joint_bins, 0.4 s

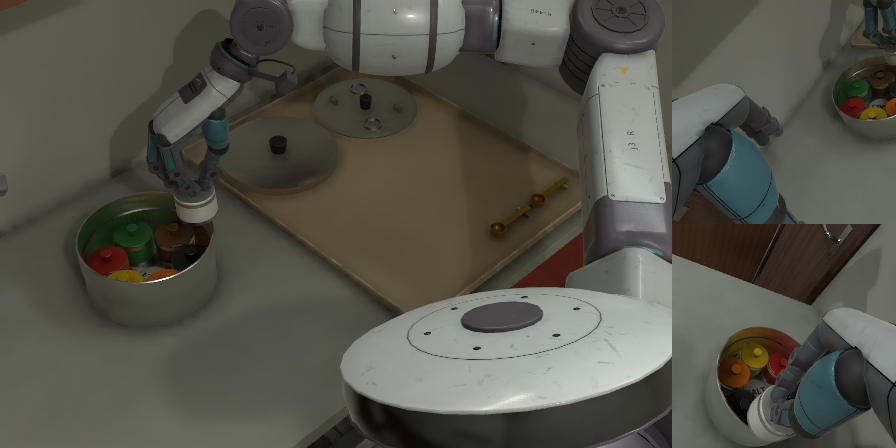R joints -15 115 57 100 121 -56 -25, 744 -336 166, -1 0 -100, 63 77 -1, 1, tips 22 47 153, 29 64 153, 5 74 155. L joints 118 24 -46 92 71 -95 13, 806 6 264, 0 1 -100, -71 70 0, 119, tips 21 14 152, 30 -130 154, 6 -130 154. Torso joints 279. Base. Camera 23 497 1047, 38 -64 -66, -86 -51 0

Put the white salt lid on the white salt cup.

121 150 129 119 131 140 138 0 128 128 128 128 128 128 128 128 128 128 128 128 128 128 128 128 255 128 128 128 128 128 128 128 128 128 128 128 128 128
